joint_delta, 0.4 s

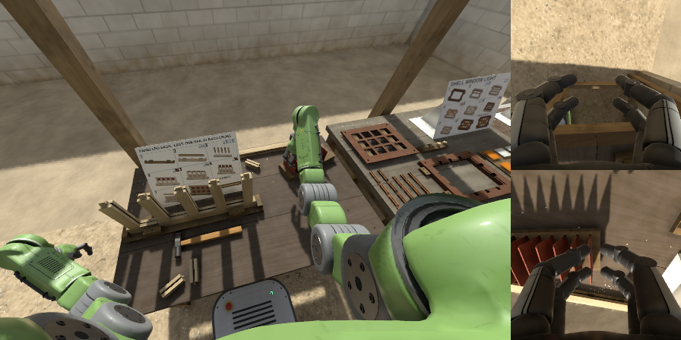R joints 15 27 26 57 124 143 3, 595 -330 881, 0 0 -100, -28 96 0, 12, tips 18 -14 146, 18 14 147, -18 14 147, -18 -14 147. L joints 52 16 20 60 146 106 -85, 402 606 757, 9 12 -99, 100 0 9, 50, tips 18 33 147, 18 -33 146, -18 -33 146, -18 33 147. Torso joints 700. Base. Head -14 53. Camera 105 -17 1539, 59 -15 -80, -24 -97 0

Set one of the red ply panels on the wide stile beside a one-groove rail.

R493619408428569406575501t500500500i500500500m500500500r500500500 L501498501502500501498500t500500500i500500500m500500500r500500500 B500500500
